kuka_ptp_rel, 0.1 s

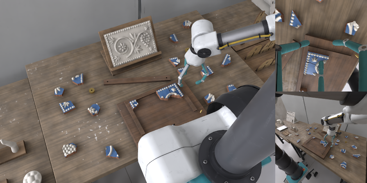R joints 85 64 -120 121 69 -62 -106, 439 -309 98, -1 0 -100, -98 20 1, 72, tips 0 -43 200, 37 21 199, -36 21 200. Torso joints 533. Base. Camera -75 159 997, 50 -21 -84, -38 -93 0

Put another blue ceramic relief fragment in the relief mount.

PTP_REL {A1 -0.23, A2 1.03, A3 0.58, A4 -1.34, A5 0.71, A6 0.34, A7 1.52}
GRIP(73.1)
